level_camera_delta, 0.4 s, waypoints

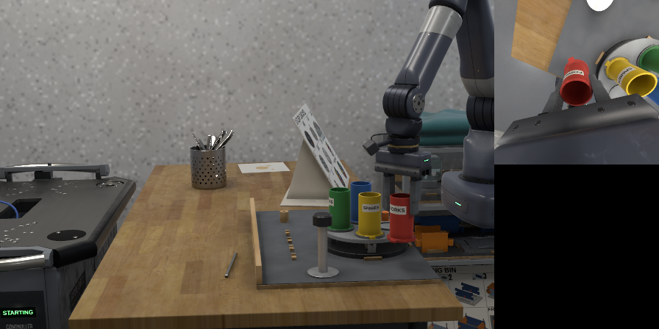R 320 387 1506, 0 100 0, -70 0 71, 49. Base. Camera 534, -1 19 98, 100 3 0

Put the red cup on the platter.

R516493526500449500495
